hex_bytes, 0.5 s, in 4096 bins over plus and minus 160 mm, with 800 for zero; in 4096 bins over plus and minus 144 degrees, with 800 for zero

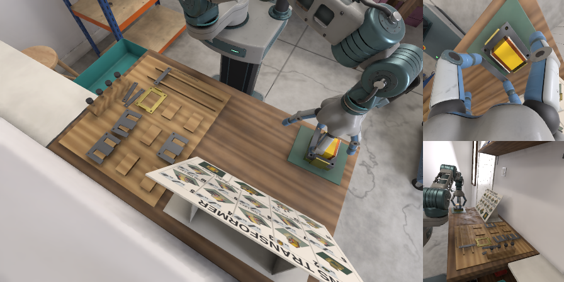R 318 526 262, -1 100 1, -48 0 -88, 72, tips 0 -45 157, 97 0 156, 0 46 158, -98 0 156. Base. Camera 617, 1 91 42, 100 -1 0

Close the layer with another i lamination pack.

85B8008D0800800800A4F800800800800800800800800800800800800800800800
